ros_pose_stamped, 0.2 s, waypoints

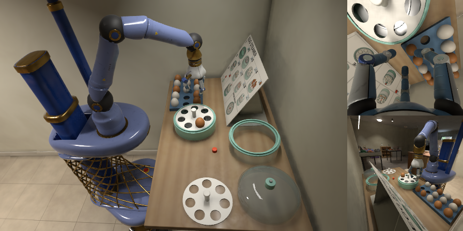R 479 172 133, 0 1 -100, -53 85 0, 46, tips 0 -31 146, 27 15 146, -27 15 147. Base. Camera 582 -702 780, -20 71 -67, 98 15 -13
pose: {position: {x: 0.4788, y: 0.1718, z: 0.1327}, orientation: {x: -0.274, y: 0.962, z: 0.003, w: 0.003}}
gripper: {position: 0.0457}
thumb: {thumb_x: 0.0000, thumb_y: -0.0308, thumb_z: 0.1460}
index: {index_x: 0.0269, index_y: 0.0153, index_z: 0.1463}
middle: {middle_x: -0.0267, middle_y: 0.0152, middle_z: 0.1466}
base: {forward: 0.0000, left: 0.0000, turn_left: 0.000}

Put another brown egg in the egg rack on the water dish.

pose: {position: {x: 0.4686, y: 0.2451, z: 0.1248}, orientation: {x: -0.275, y: 0.961, z: 0.011, w: 0.010}}
gripper: {position: 0.0458}
thumb: {thumb_x: 0.0000, thumb_y: -0.0309, thumb_z: 0.1460}
index: {index_x: 0.0263, index_y: 0.0144, index_z: 0.1462}
middle: {middle_x: -0.0259, middle_y: 0.0147, middle_z: 0.1466}
